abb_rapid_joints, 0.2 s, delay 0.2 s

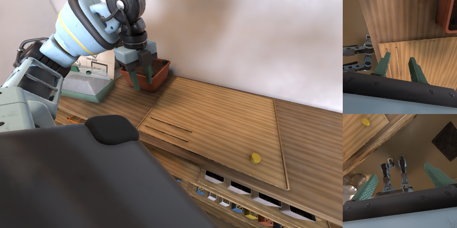R joints 138 32 -59 120 -56 115 -81, 339 -136 271, 0 0 -100, 0 -100 0, 110. L joints 107 77 -47 123 -77 116 -39, 380 388 163, 0 0 -100, 100 6 0, 44. Torso joints 327. Base. Head 46 48. Camera 194 57 406, 47 48 -74, 72 -70 0
T_ROB_R: MoveAbsJ [137.6,32.1,-58.5,119.9,-56.2,115.5,-80.6], vmax, fine, tool0;
T_ROB_R: g_MoveTo 110.0;
T_ROB_L: MoveAbsJ [106.8,77.0,-46.6,123.4,-76.8,115.5,-38.5], vmax, fine, tool0;
T_ROB_L: g_MoveTo 43.8;
Set_torso [327.1];
Set_base [0.0,0.0,0.0];
Set_head [45.7,47.6];

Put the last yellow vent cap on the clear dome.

T_ROB_R: MoveAbsJ [138.2,32.0,-58.3,119.5,-55.8,115.7,-80.6], vmax, fine, tool0;
T_ROB_L: MoveAbsJ [119.3,62.8,-61.5,123.1,-76.3,112.1,-30.4], vmax, fine, tool0;
Set_torso [323.4];
